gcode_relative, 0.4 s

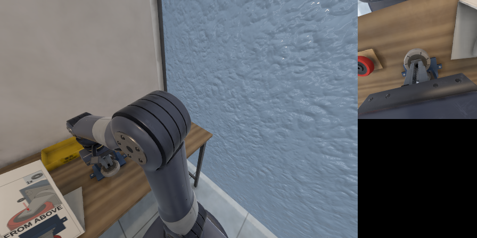R 433 96 108, 1 1 -100, -2 100 1, 9. Base. Camera 1 91 585, 55 -57 -61, -72 -70 0

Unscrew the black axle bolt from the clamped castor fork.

G91 G1 X0.0 Y0.0 Z0.0 A0.0 B0.0 C0.0 S24.0
